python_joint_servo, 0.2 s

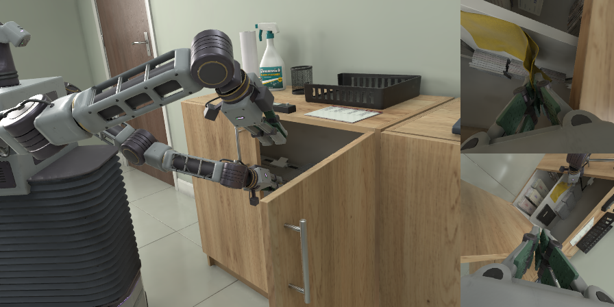R joints 97 30 -65 27 -79 85 -161, 827 -358 858, 38 53 -76, 22 75 63, 5. L joints 54 -10 -37 35 -40 -79 120, 817 150 532, 56 69 -46, -81 36 -46, 2. Torso joints 6. Camera 850 -1162 1091, -13 94 -31, 99 11 -11
right.servo_j([1.686, 0.530, -1.134, 0.470, -1.378, 1.490, -2.814])
right.gripper.move(0.005)
left.servo_j([0.937, -0.181, -0.642, 0.614, -0.693, -1.380, 2.098])
left.gripper.move(0.002)
torso.move(0.006)

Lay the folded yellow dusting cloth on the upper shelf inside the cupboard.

right.gripper.move(0.007)
left.servo_j([0.951, -0.185, -0.656, 0.580, -0.677, -1.375, 1.949])
left.gripper.move(0.000)
